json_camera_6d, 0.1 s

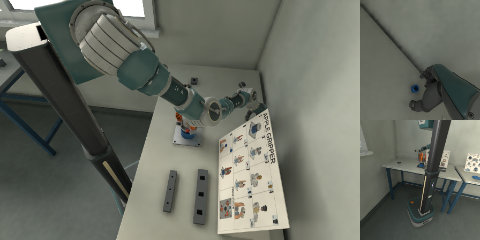R 396 -8 1038, 1 61 79, 99 -10 7, 46, tips 16 5 124, 15 88 125, 7 44 74, -10 40 66, -21 39 60. Base. Camera 1653, -1 -61 -79
{"arm": {"position": [0.396, -0.008, 1.038], "rotation": [-0.125, -0.782, 0.610, 0.992, -0.101, 0.072], "gripper": 0.046, "thumb": [0.016, 0.005, 0.124], "index": [0.015, 0.088, 0.125], "middle": [0.007, 0.044, 0.074], "ring": [-0.010, 0.040, 0.066], "little": [-0.021, 0.039, 0.060]}, "base": [0.000, 0.000, 0.000]}

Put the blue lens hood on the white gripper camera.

{"arm": {"position": [0.395, -0.001, 1.047], "rotation": [-0.124, -0.786, 0.606, 0.992, -0.104, 0.068], "gripper": 0.045, "thumb": [0.016, 0.005, 0.124], "index": [0.015, 0.088, 0.125], "middle": [0.007, 0.044, 0.074], "ring": [-0.010, 0.040, 0.066], "little": [-0.021, 0.039, 0.059]}, "base": [0.000, 0.000, 0.000]}
